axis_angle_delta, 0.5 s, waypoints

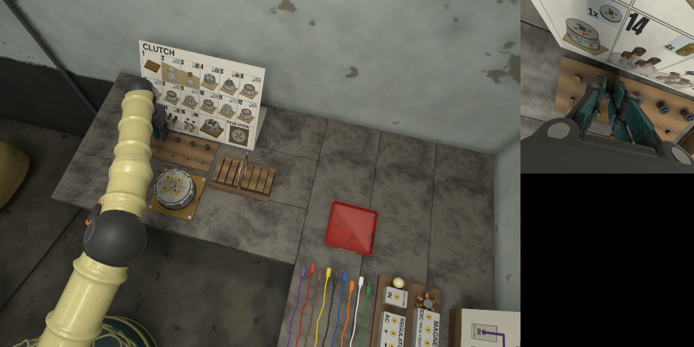R 956 -4 42, 0 0 -100, 20 -98 0, 15. Base. Camera 543 -581 1071, 37 17 -91, 41 -91 0

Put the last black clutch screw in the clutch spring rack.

position: 0.0 0.0 -0.8; gripper: 3.0
base: 0.0 0.0 0.0
